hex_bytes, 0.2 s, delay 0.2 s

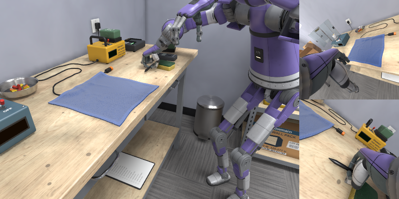R 0 383 1022, 0 100 0, -91 0 42, 1, tips 17 34 106, 19 56 107, 6 44 66, -10 41 58. L 126 154 697, 0 100 0, 94 0 35, 82, tips 15 2 125, 21 -95 126, 4 -96 125, -12 -96 122. Camera 1039, 0 49 87, 100 0 0

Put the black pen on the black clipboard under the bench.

7E47F76E080C7FE7C9FFF80A80C7F780080080080080D7FA8008008007F87F381C7EB80F81882F8007987FF8008597FF80085F800800860800
